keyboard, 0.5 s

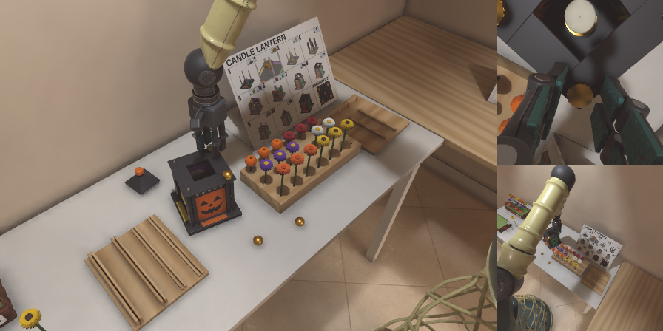R -100 703 740, 0 100 0, -83 0 56, 36. Base. Camera 878, 0 73 69, 100 0 0

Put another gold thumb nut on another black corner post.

> d18 r29 s8 q12 z34
